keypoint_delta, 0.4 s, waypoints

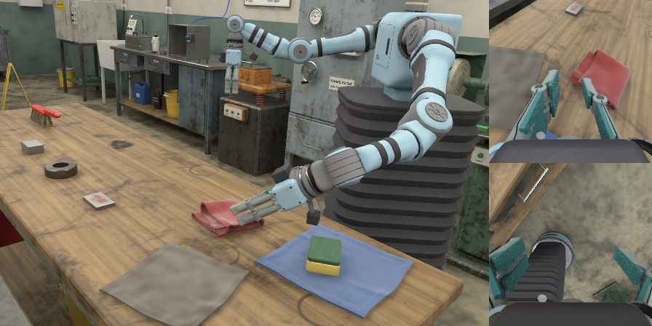R -29 276 1535, 0 100 0, 4 0 100, 120. L 25 391 804, -74 57 36, 37 -10 92, 34. Camera 484, 2 34 94, 100 -5 0

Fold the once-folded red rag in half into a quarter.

R500500500 L502505491507496509494485515
